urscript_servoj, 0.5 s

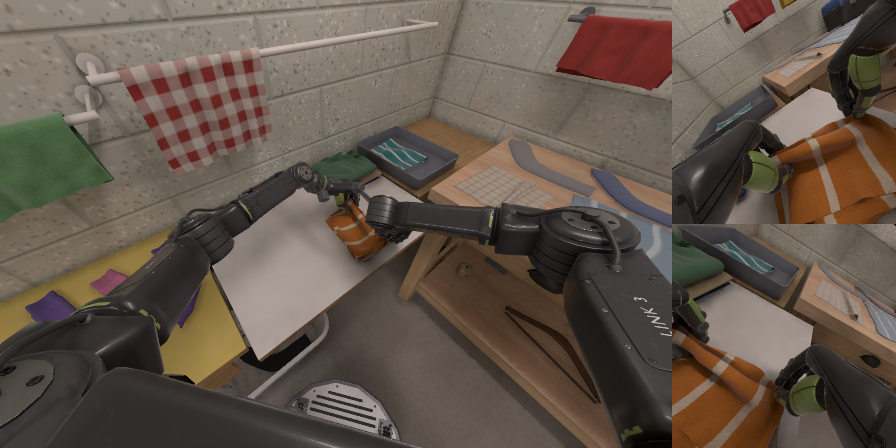R joints 83 13 -106 84 -132 82 -53, 562 -35 40, 10 16 -98, 74 -67 -3, 0, tips 16 42 123, 21 56 125, 4 56 125, -12 52 121, -28 54 109. L joints 61 23 -60 52 96 -46 -39, 648 82 42, 4 -29 -95, -65 72 -25, 0, tips 17 -42 122, 20 -58 125, 4 -56 125, -12 -52 120, -28 -53 109. Torso joints 429. Base. Head 12 48. Camera 102 18 576, 65 14 -74, 21 -98 0
servoj([1.4511, 0.2205, -1.8436, 1.4659, -2.2953, 1.4261, -0.9216]) # right
rq_move(255) # right
set_thumb([0.016, 0.042, 0.123]) # right
set_index([0.021, 0.056, 0.125]) # right
set_middle([0.004, 0.056, 0.125]) # right
set_ring([-0.012, 0.052, 0.121]) # right
set_little([-0.028, 0.054, 0.109]) # right
servoj([1.0614, 0.3928, -1.0479, 0.9137, 1.6768, -0.8082, -0.6818]) # left
rq_move(255) # left
set_thumb([0.017, -0.042, 0.122]) # left
set_index([0.020, -0.058, 0.125]) # left
set_middle([0.004, -0.056, 0.125]) # left
set_ring([-0.012, -0.052, 0.120]) # left
set_little([-0.028, -0.053, 0.109]) # left
set_torso([0.429])
set_base([0.000, 0.000, 0.0000])
set_head([0.2102, 0.8368])

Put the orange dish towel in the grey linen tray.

servoj([1.4469, 0.3038, -1.7283, 1.3397, -2.0546, 1.3063, -1.1745]) # right
rq_move(170) # right
set_thumb([0.015, 0.021, 0.124]) # right
set_index([0.021, 0.072, 0.125]) # right
set_middle([0.004, 0.072, 0.125]) # right
set_ring([-0.012, 0.071, 0.122]) # right
set_little([-0.028, 0.074, 0.109]) # right
set_thumb([0.018, -0.058, 0.115]) # left
set_index([0.020, -0.045, 0.120]) # left
set_middle([0.004, -0.052, 0.122]) # left
set_ring([-0.012, -0.051, 0.120]) # left
set_base([0.000, 0.000, -0.0003])
